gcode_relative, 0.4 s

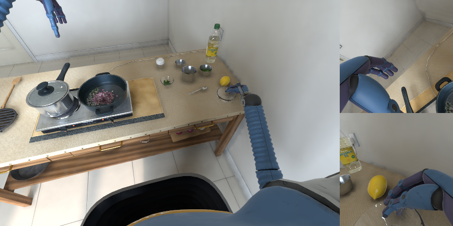R 702 -576 800, 75 33 -58, 41 -91 0, 3, tips 15 29 144, 25 46 143, 7 47 142, -11 44 139. L 853 242 1212, 0 0 -100, -100 0 0, 116, tips 15 27 139, 23 -111 142, 6 -111 142, -11 -111 137. Camera 70 -20 1510, 60 -16 -78, -25 -97 0

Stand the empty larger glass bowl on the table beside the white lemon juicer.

T1 G91 G1 X0.0 Y0.0 Z0.0 A0.0 B0.0 C0.0 S17.9
T1 M100 (thumb) -0.6 -10.5 0.2
T1 M100 (index) 0.6 12.0 -1.3
T1 M100 (middle) 0.1 12.3 0.1
T1 M100 (ring) -0.1 9.8 -0.6
